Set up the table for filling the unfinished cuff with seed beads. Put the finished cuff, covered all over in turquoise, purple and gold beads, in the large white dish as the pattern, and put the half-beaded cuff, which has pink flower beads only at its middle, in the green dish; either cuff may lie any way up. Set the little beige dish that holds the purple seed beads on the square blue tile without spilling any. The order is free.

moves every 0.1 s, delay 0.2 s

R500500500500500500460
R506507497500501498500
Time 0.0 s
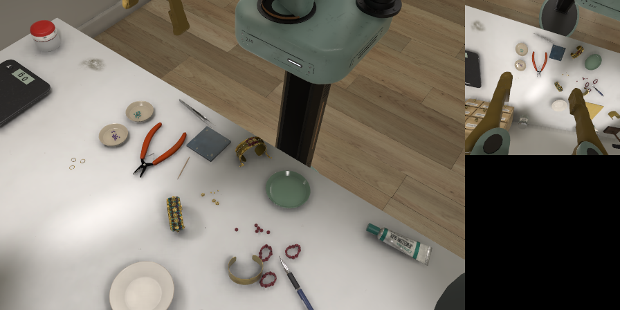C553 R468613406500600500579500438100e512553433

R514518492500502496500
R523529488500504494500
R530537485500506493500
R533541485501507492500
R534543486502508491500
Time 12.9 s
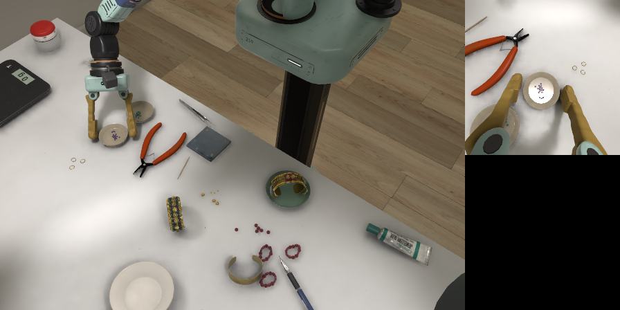C553 R435689405504577436400500493070e472611443

R500500500500500500495
hold
hold
hold
R500494500
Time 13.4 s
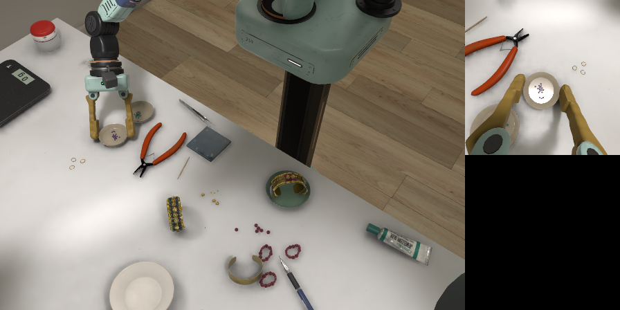C553 R435689405504577436400500493061e472611443

R501488500
R509484499500498500500
R519484497500496500500
R531488496500493500500
R540493495500491499500
R545497495499489499500
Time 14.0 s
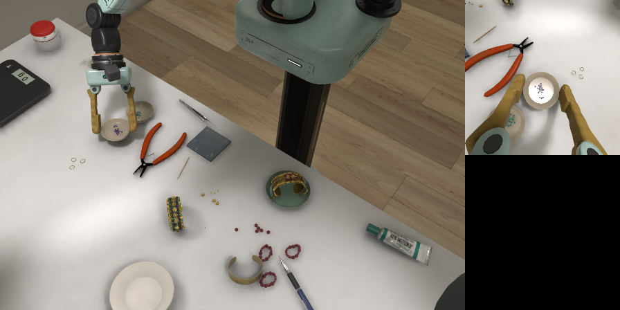C553 R440682405506577436401499489061e472599442

R546499495499489499500
R546500495500489499500
R546500496500489499500
R546500497500489499500
R546500497500489499500
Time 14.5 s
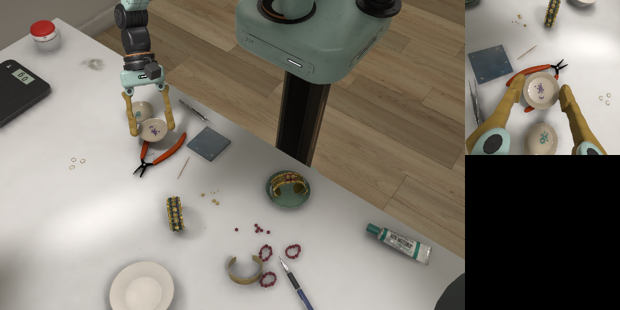C553 R463681402517577438404499472061e474589439

R542501498500490499500
R536500498500491499500
R528500499500492499500
R521500499500494499500
R512500500
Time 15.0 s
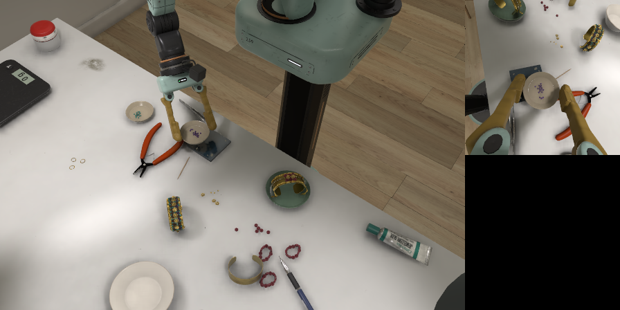C553 R484681401528577442410500456061e476585436

hold
hold
hold
R500506500
R500511500
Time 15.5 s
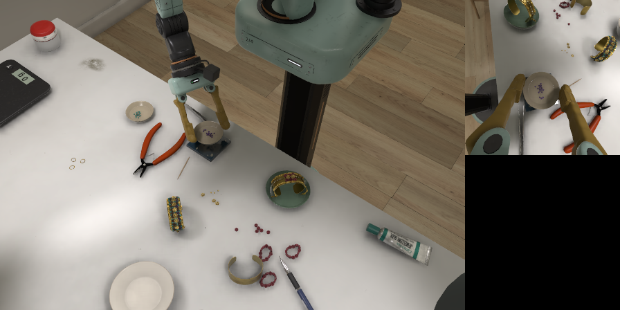C553 R488681401530577443412500453061e476585435

R500512500
R500510500
R500508500
R500505500
R500503500
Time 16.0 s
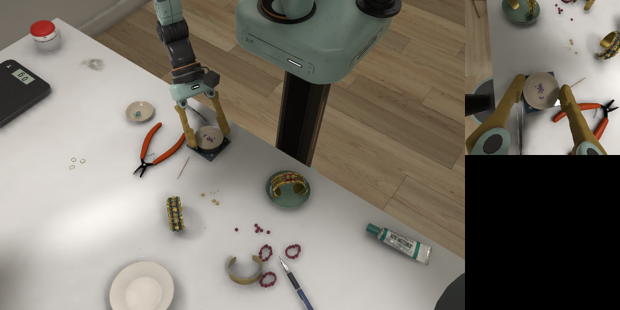C553 R488686401531576443412500453061e474591435

R500502500500500501517
hold
R500500500500500500500
hold
hold
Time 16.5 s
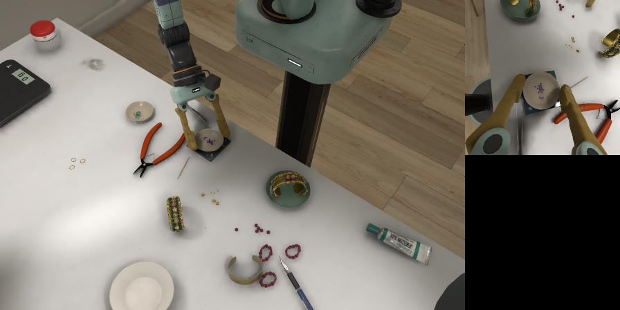C553 R488687401530577443412500453061e474591435

hold
hold
hold
R499487500500500500482
R498473498
R495463491499503500500
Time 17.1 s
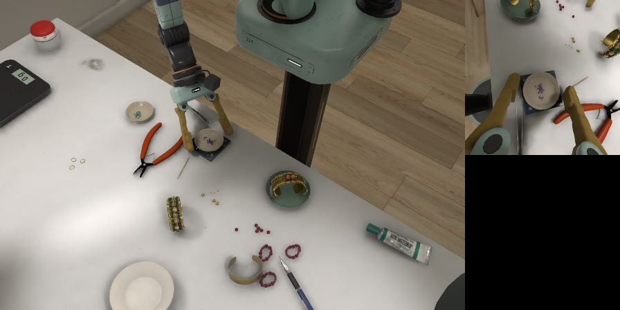C553 R488685401530577443412500453078e475589435

R490461481497506499500
R484469468495508498500
R479480458492510498500
R477490452490512498500
R477495451489512497500
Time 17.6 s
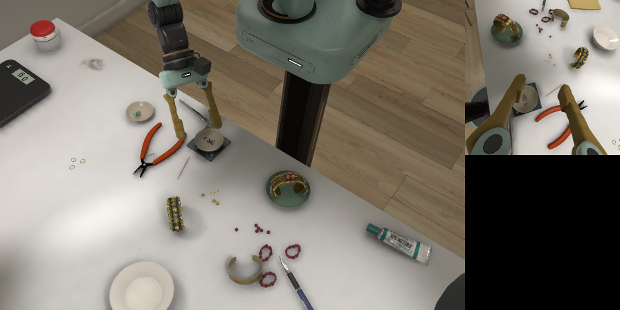C553 R482669389525573436407499463060e481577430

R480499454489510496500
R483501460489509496500
R487504470491507497500
R492506480493505499500
R496505490
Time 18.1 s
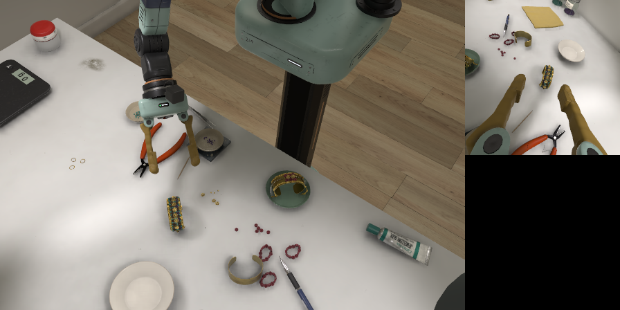C553 R473669367518560422402500478060e480587421

hold
hold
hold
R500510495
R501520490
